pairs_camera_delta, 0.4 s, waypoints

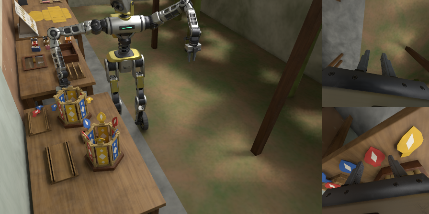R -713 -37 1898, 3 96 27, 99 -7 16, 64. L 224 -351 1862, -5 78 63, 91 -22 35, 30. Base. Camera 1233, 5 -77 -63

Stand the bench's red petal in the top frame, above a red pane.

R: position x=+0 y=+7 z=+6 rotation rx=+0.0 ry=+0.0 rz=+0.0
